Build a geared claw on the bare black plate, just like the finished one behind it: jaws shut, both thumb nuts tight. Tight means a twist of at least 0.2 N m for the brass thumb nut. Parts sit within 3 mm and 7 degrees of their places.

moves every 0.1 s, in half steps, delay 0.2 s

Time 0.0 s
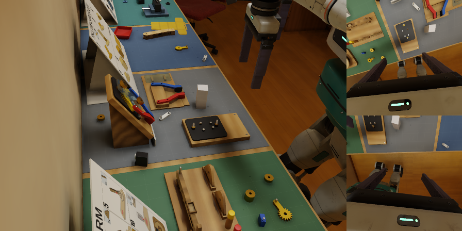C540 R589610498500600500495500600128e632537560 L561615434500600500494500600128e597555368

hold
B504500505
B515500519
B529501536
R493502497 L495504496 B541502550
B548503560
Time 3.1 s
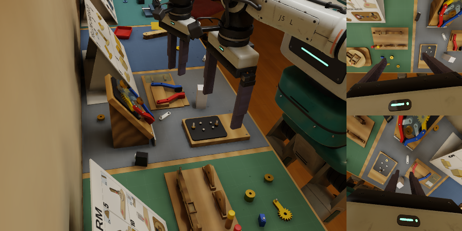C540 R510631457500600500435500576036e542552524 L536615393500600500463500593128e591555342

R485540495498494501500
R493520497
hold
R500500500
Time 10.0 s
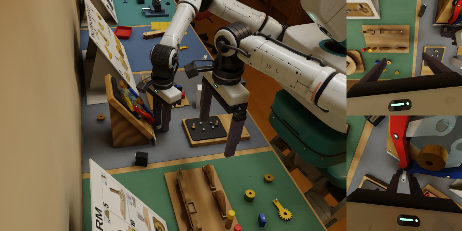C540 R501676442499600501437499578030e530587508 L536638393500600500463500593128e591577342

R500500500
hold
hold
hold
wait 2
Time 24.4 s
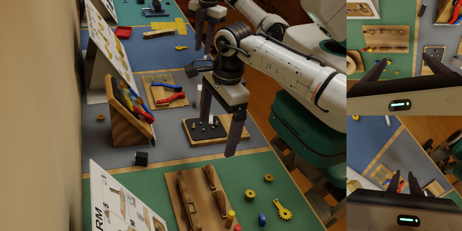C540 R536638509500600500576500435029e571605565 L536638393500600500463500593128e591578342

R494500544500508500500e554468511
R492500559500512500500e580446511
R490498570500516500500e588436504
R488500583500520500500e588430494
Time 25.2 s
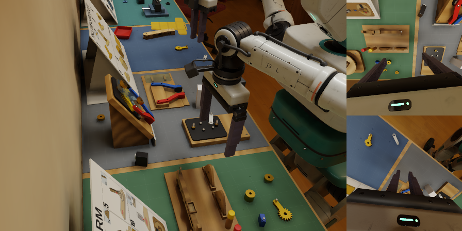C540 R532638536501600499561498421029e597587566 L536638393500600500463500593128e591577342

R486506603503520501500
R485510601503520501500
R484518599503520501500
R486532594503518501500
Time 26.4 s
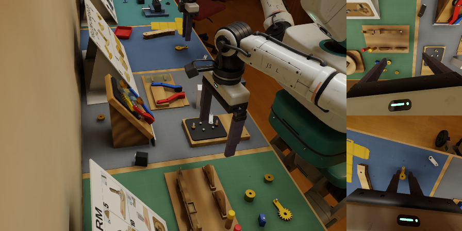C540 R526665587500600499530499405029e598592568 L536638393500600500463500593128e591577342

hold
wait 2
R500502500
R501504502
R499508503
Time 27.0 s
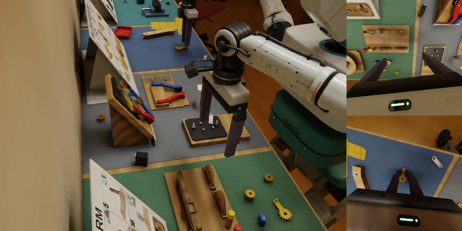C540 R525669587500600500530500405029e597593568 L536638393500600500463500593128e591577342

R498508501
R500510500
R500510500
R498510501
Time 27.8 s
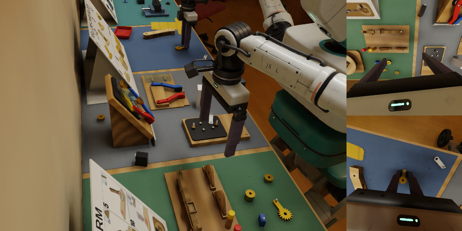C540 R525673587500600500530500405029e597593568 L536638393500600500463500593128e591577342

R500510500
R500508500
R500504500
R500502500
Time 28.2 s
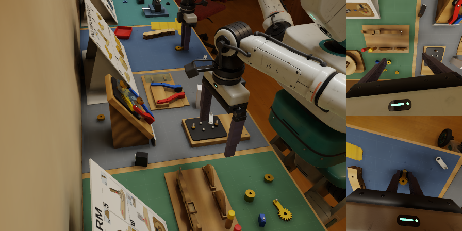C540 R525675588500600500530500405029e596594568 L536638393500600500463500593128e591577342

hold
hold
R500500500500498500470
hold
hold
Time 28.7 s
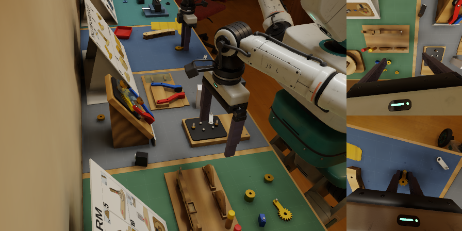C540 R525676588500600500530500405029e596594568 L536638393500600500463500593128e591577342

hold
hold
hold
hold
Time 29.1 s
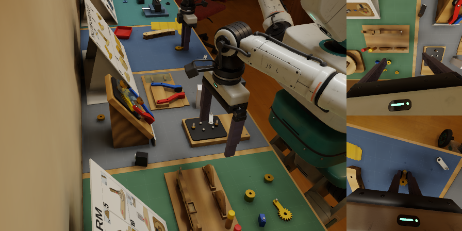C540 R525676588500600500531500405013e596594569 L536638393500600500463500593128e591577342

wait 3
R501480497
R500458493500498500500e512498500
R502438485500494500500
R501426476500492500500
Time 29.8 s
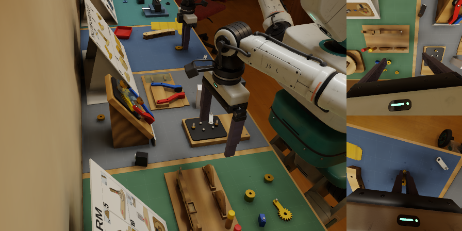C540 R525674587500600500531500405011e596594568 L536638393500600500463500593128e591577342

R502426461499490498500
R503432451499486498500
R503442441500484500500
R505448433498484501500
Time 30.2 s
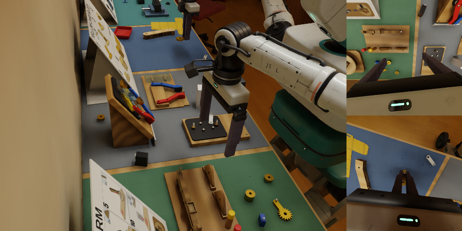C540 R525659582500600500536500407011e599591568 L536638393500600500463500593128e591577342

R504456427497482499500
R503464422499480498500
R504472420499480498500
R503478418497478499500
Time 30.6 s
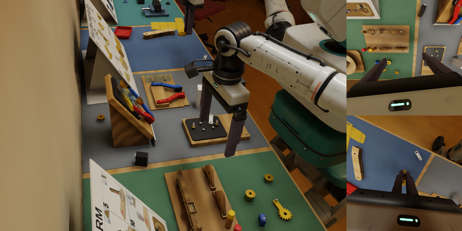C540 R526648568500600500548500412011e601588567 L536638393500600500463500593128e591577342

R503482418497478499500e485508502
R505486417498480501500e480510503
R504490412498480501500
R506494411499480498500
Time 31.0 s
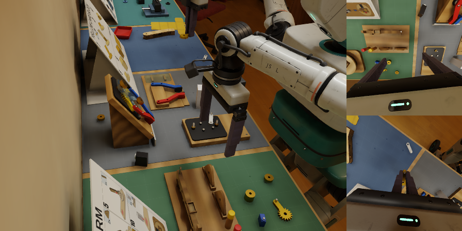C540 R527642550500600500562500421011e599587566 L536638393500600500463500593128e591577342

R505496414499480498500e466494495
R504496415497480499500e468482490
R505496414497480499500e460488489
R506496411497480499500e451498490
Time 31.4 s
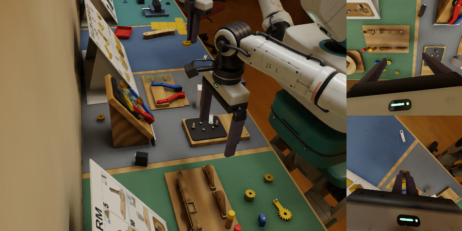C540 R528640531500600501573500431011e592588566 L536638393500600500463500593128e591577342

R504498412498480501500e450492484
R507500413498480501500e456472475
R507500413497480499500
R506502411497480499500
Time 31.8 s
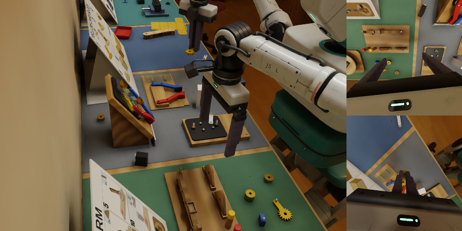C540 R529640512500600501582500443011e582585563 L536638393500600500463500593128e591578342

R503502411497480499500e461452453
R503502411496482500500e463452448
R503502411496482500500e467450443
R506504411498480501500e468452437
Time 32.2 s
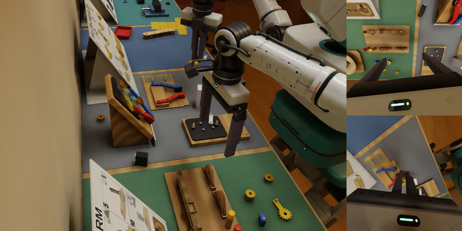C540 R531640493501600501590500457011e573574553 L536638393500600500463500593128e591577342

R506510411498480501500
R505516414497482499500e456476438
R503526418497482499500e439502448
R502536421496484500500e429522455
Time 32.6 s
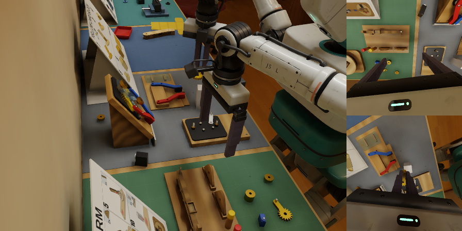C540 R532641474500600501595500470011e566563539 L536638393500600500463500593128e591578342

R503548430497486502500e427534458
R502560440498488501500e431540458
R502574454497490499500e443538462
R500580467497494499500e450544472
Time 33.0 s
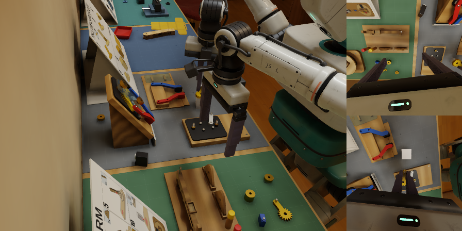C540 R533649457500600501598500482011e551565528 L536638393500600500463500593128e591577342

R501566483498496501500e464538484
R500546496
R500522500
hold
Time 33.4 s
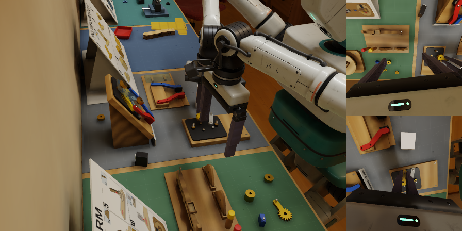C540 R534665450501600500599499487011e540574521 L536638393500600500463500593128e591578342

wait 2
R499500498
hold
R500502500
R500502500
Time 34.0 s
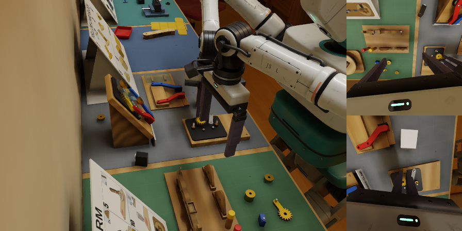C540 R534668450500600500599500487011e540575520 L536638393500600500463500593128e591578342

hold
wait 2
R500502500
hold
R500502500
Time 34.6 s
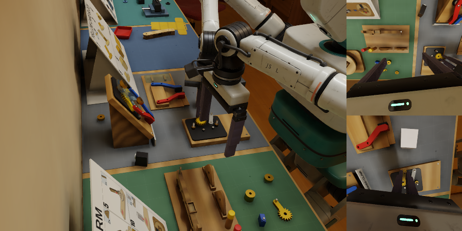C540 R534668450500600500599500487011e540575520 L536638393500600500463500593128e591578342

R500504500
R502504499
R500506500
hold
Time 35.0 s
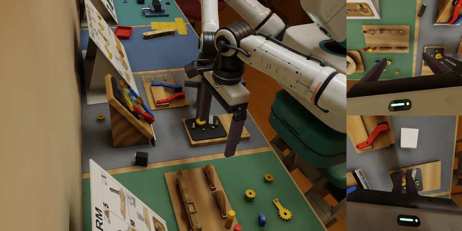C540 R534668450500600500599500488011e539575520 L536638393500600500463500593128e591578342

R500504500
R500504500
R500506500
hold
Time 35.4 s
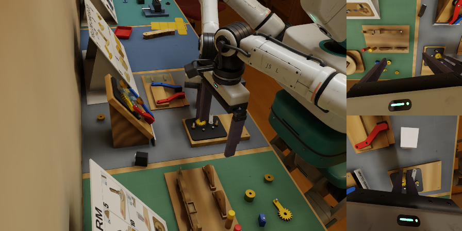C540 R534669450500600500599500487011e539575519 L536638393500600500463500593128e591578342

R502502499
hold
hold
R500502500500500500515
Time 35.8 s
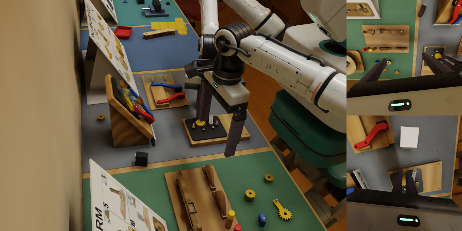C540 R534670450500600500599500487011e539576519 L536638393500600500463500593128e591578342

R500502500500500500509
hold
hold
hold
hold
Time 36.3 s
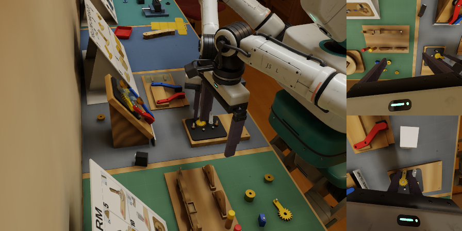C540 R534670450500600500599500487026e539576519 L536638393500600500463500593128e591578342

hold
hold
R500486500
R502470499
R500456500
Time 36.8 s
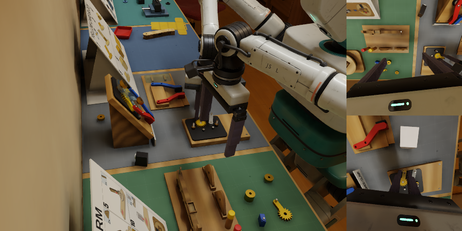C540 R534670450500600500599500487020e539576519 L536638393500600500463500593128e591578342

R500452500
R500458500
R500470500
R498484501
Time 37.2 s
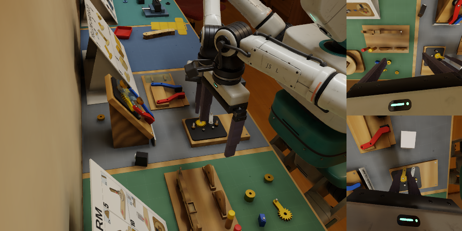C540 R534662450500600500599500487020e542573521 L536638393500600500463500593128e591578342

hold
hold
hold
R500480507500500500509
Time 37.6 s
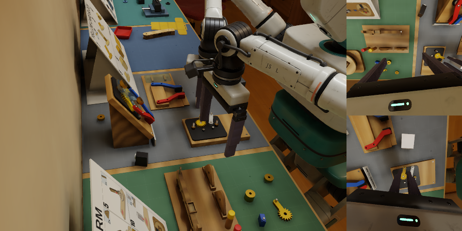C540 R534658450500600500599500487020e543571522 L536638393500600500463500593128e591578342

R502458518e514498527
R507442538500502500500e524502546
R511438559500504500500e535506563
R512448575500506500500e540518576
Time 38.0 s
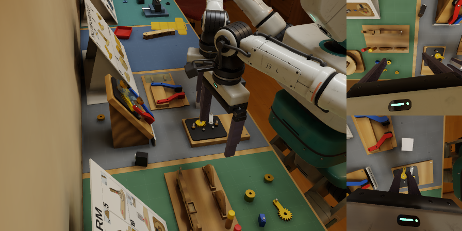C540 R534651452500600500599500487021e545571524 L536638393500600500463500593128e591578342

R512462587502506499500e541532581
R512476594502508499500e541548581
R513484596502508499500e541560578
R514492598502508499500e538576573
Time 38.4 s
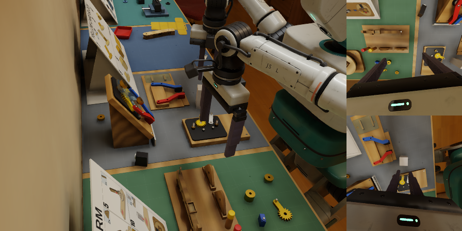C540 R537641469500600499599500483029e553575541 L536638393500600500463500593128e591577341

R512498599503508498500
R512500599504508500500
R509500593503508501500
R508500566
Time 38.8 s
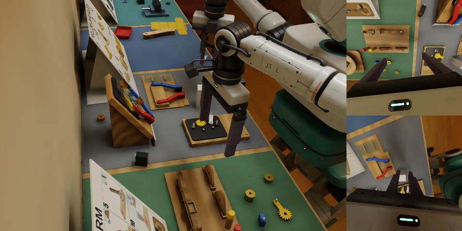C540 R540639491500600499597499477029e562592557 L536638393500600500463500593128e591577341

R504502533e516520511
R501502516e513498506
R501500513e511494503
R502500515e515494505
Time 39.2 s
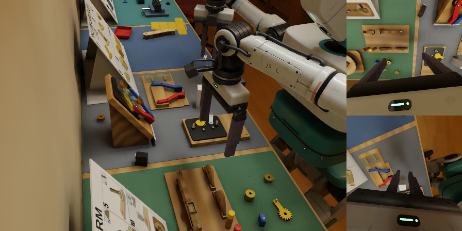C540 R541639502500600499597500474029e567607564 L536638393500600500463500593128e591577341

R502500515502502499500e518490506
R502500515e522492510
R502500515e522494510
R502500515
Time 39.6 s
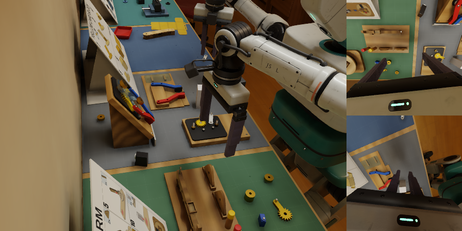C540 R541639505500600500596500474029e571606565 L536638393500600500463500593128e591577342

R502502515500502500500e518500506
R502502515e520498506
R503500512e522490505
R503500512e528484506
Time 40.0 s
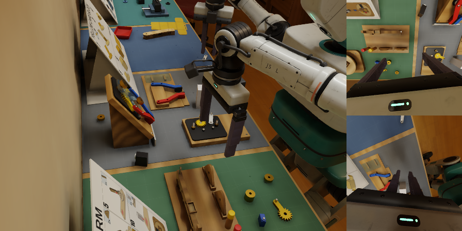C540 R542640508500600499596499473029e575606567 L536638393500600500463500593128e591577342

R503502524
R504504556500504500500e599452511
R508506585e636432502
R508508596501504502500e630440490
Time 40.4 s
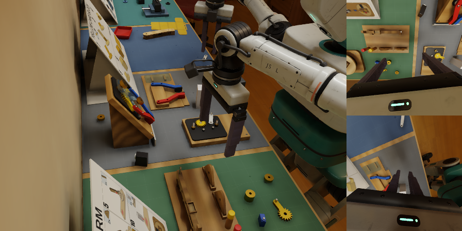C540 R542640513501600500596499473029e582602568 L536638393500600500463500593128e591577342

R506510597501504502500e599470488
R506512597
R508516596
R507522595
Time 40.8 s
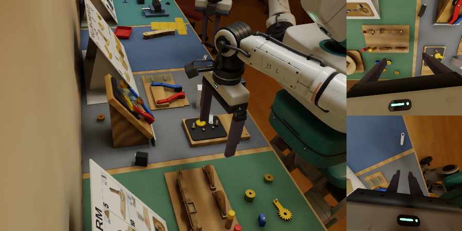C540 R544642534500600499595499469029e608591567 L536638393500600500463500593128e591577342

R504534589
R503552576
R503568562
R504582545e512530504
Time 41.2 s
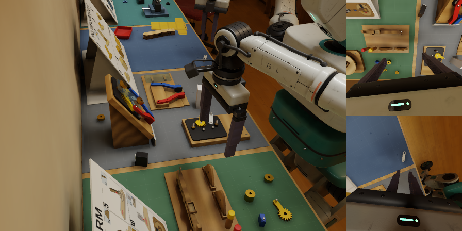C540 R546649554500600499595499469029e619593566 L536638393500600500463500593128e591577341

R505584527e508532505
R500566512
R500542504
R501520502
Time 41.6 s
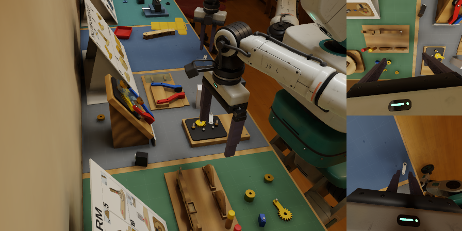C540 R547666563500600499595499469029e622599567 L536638393500600500463500593128e591577341

hold
hold
hold
hold
hold
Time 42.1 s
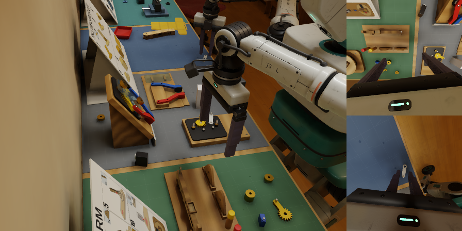C540 R547670563500600500595500469029e622599567 L536638393500600500463500593128e591577342

R500502500
R500506500
R498510501
R498510501
R501510502
R501510502
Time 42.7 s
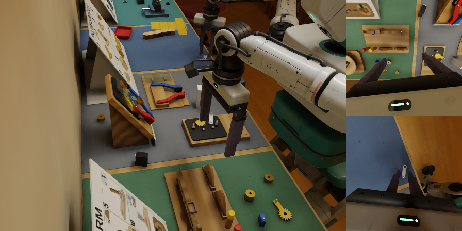C540 R547671563500600500595500469029e622599567 L536638393500600500463500593128e591577342

R498510501
R497510499
R500510500
R500510500
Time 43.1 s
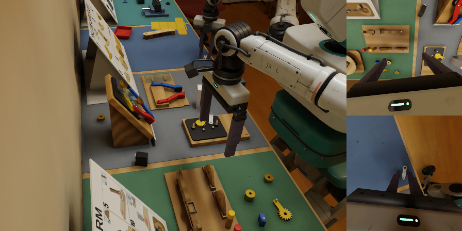C540 R547673564500600500595500469029e622600567 L536638393500600500463500593128e591577342

R500510500
R500508500502500499500
R500506500
R500504500
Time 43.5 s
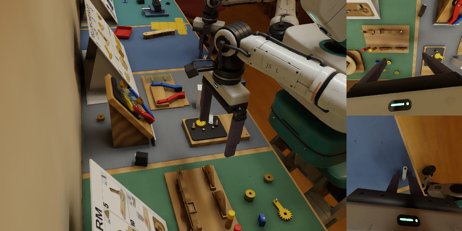C540 R547675564500600500595500469029e622600567 L536638393500600500463500593128e591577342

hold
hold
R500500500500500500470
hold
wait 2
